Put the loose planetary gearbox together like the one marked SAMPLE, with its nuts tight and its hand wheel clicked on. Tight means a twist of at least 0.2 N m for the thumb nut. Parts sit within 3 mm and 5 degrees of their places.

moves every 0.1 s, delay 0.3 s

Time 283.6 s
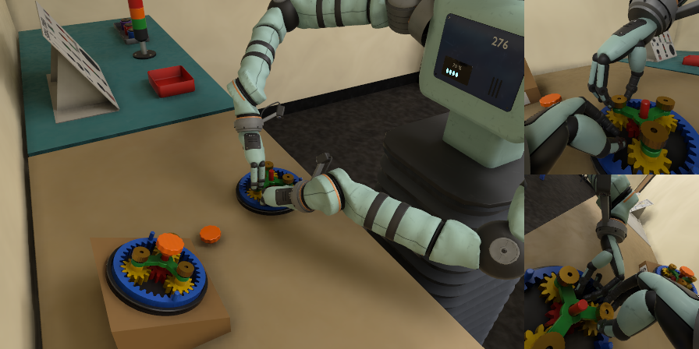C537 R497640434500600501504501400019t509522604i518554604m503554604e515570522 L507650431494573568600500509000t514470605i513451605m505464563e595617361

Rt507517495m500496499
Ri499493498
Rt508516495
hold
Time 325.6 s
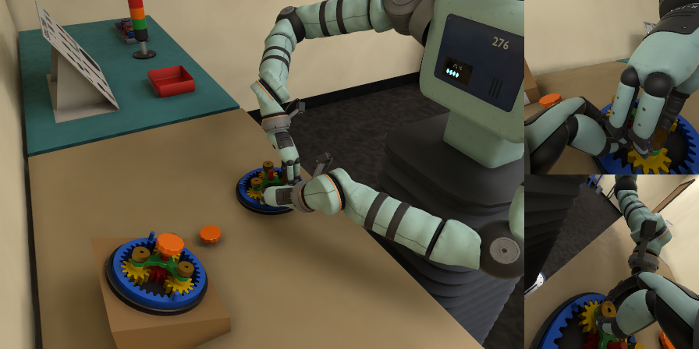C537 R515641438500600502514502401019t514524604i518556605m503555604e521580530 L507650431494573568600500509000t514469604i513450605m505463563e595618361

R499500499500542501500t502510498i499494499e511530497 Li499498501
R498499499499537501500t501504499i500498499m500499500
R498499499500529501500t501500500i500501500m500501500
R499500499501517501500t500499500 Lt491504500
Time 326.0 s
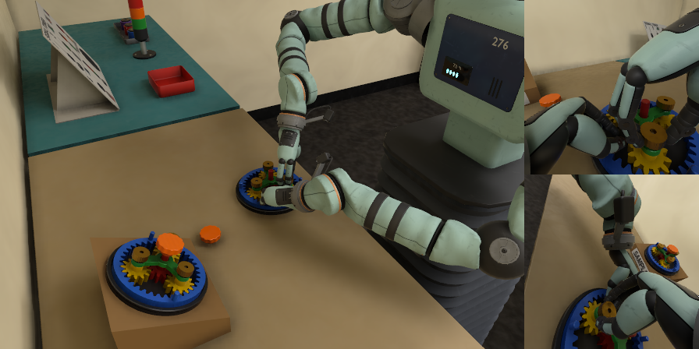C537 R515641438501600502452502412020t513524604i518556605m503556604e525588532 L507650431494573568600500509000t514469604i513451605m505463563e595618361

Rt500499500i500502500m500502500 Li499498501
Rt500499500i500503500m500503500
Rt501496499i500505500m500505500
Rt500494500m500504501
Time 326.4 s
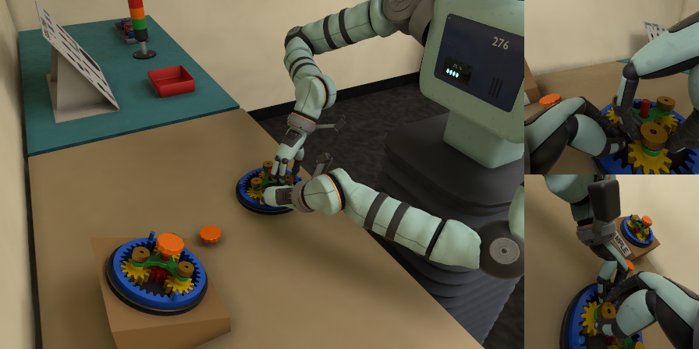C537 R515641438501600501430501429023t513521604i518557605m503557604e527594529 L507650431493573568600501509000t514470604i513451605m505463563e595618361

Rm500503501
R500499501500489500500i500502501m500502501 Lt491503500
R500500500500470500500t500499500
R499500500500459499500 Lt491502500
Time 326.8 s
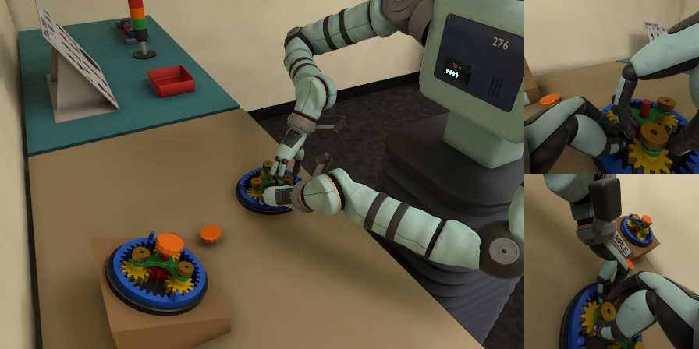C537 R515641438500600501430501429033t513516604i518562605m503562605e527594529 L507650431493573569600501509000t514470604i513452606m505463563e595618362

R499500501500458499500
R499499500499460499500 Li499496500
R499498500499462499500
R499498500500460500500e491492488
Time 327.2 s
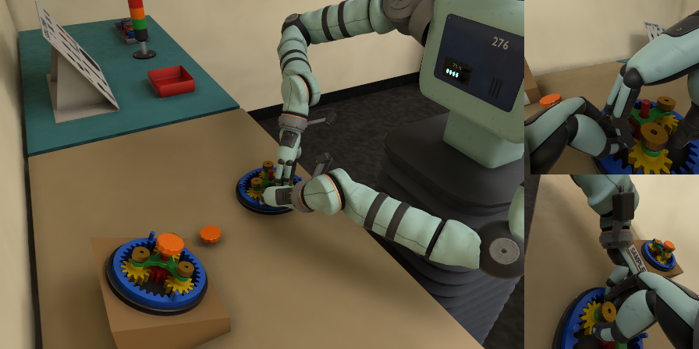C537 R515641438500600502476502403035t513515604i518563606m503563605e523583532 L507650431493573568600501509000t514470605i513452606m505463563e595618362

R499499500500455499500
R500499499500451499500
R500499499500447499500
R500499500500445499500t500506500i500494500m500494500 Li498498501
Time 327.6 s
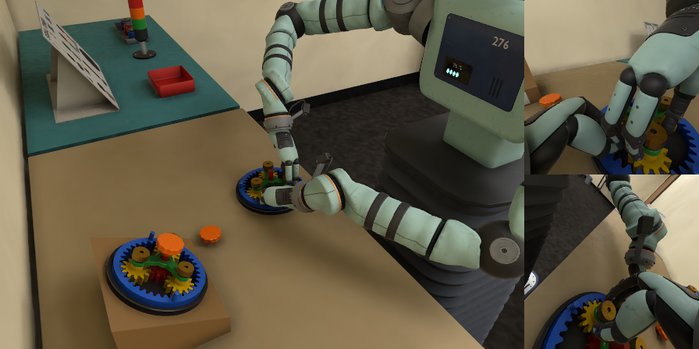C537 R515641438499600502538502407035t513515604i518563606m503563605e519579527 L507650431494573568600500509000t514469604i513451605m505463563e595617362

R500498499500445499500t499512500m500490500
R499498498500445499500i500493500m500495500
R499498497500445499500t492505500i500493500m500495500 Li499498501
R500499496501462500500t488505500m501500500
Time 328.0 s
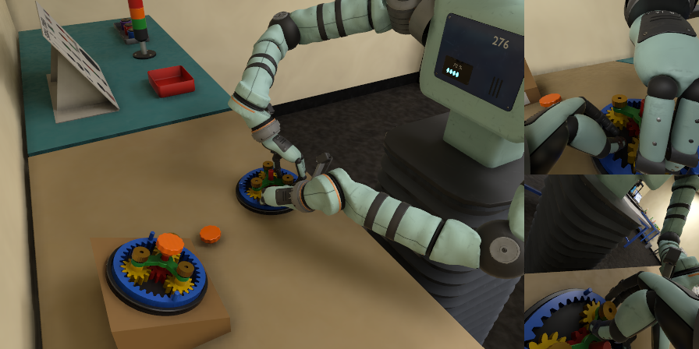C537 R515641438499600500589501454032t519516605i518560606m503560605e515581515 L507650431494573568600500509000t514469604i513451605m505463563e595617361

R500500497501493500500t493501499i500497499m500498499 Lt491503500m501500500
R500500500500522500500t498508498i499493498m500497499
R500500501500542500500t500513496i499490496m500495498
R500500500500552500500t502514496i499490497 Li499497500
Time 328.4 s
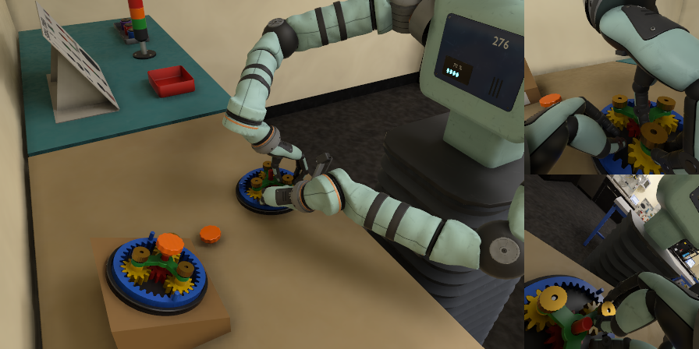C537 R516641438500600500599500512021t516523605i518556606m503556606e511580499 L507650431493572569600501509000t514470605i513452606m505463563e595618362

R500500499500555500500t503515496i499490497m500495499
R500500499500556500500t503514496 Lm500500499
R500500500499555500500e512491539
R500499500499552500500
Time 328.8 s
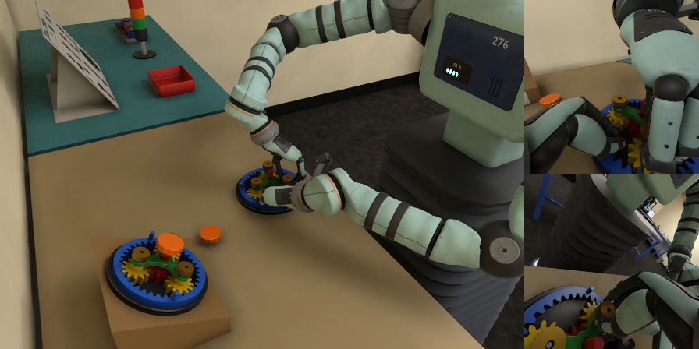C537 R515641438499600501587502451019t515524604i518555606m503554605e514582511 L507650431493573568600500509000t514470605i513452606m506463563e595617361

R501499500499546500500t497512497i499492498m501497499 Lt496502500i499500500
R501499500499542500500
R501500499499539500500t497512496e510512511
R500500500500539500500t500512496 Lm499500501
